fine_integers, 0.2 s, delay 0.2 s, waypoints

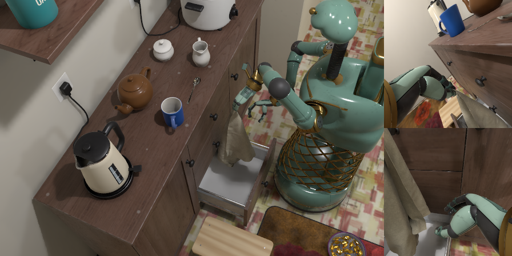R 335 19 472, 12 70 -71, 98 -17 0, 40, tips 13 13 105, 18 66 105, 3 66 105. L 371 179 747, 28 9 -96, -17 -98 -14, 0, tips 13 -35 105, 18 -43 106, 4 -37 105. Camera 16 1059 2068, 30 -46 -84, -90 -42 -10
33509,1863,47151,-19313,-16187,-7957,4036,1280,1280,10470,1806,6584,10504,334,6568,10523,37135,17881,74736,-29814,2877,-4141,0,1305,-3452,10471,1785,-4273,10567,427,-3745,10507

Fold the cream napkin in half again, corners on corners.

33877,2612,47139,-18637,-16759,-7667,3087,1280,1780,10470,1806,6084,10504,334,6068,10523,37125,17886,74746,-29814,2868,-4142,42,1335,-4552,10072,1736,-3560,10270,376,-3492,10332
